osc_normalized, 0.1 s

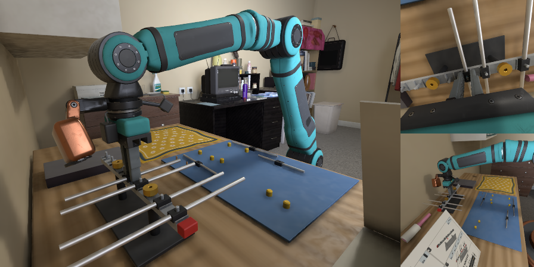R 884 -165 108, 0 0 -100, 19 98 0, 15. Base. Camera 1112 200 303, -75 -60 -27, -62 79 -3

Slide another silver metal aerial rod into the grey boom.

[0.000, 0.000, 0.000, 0.000, 0.000, 0.000, 0.46, 0.000, 0.000, 0.000]
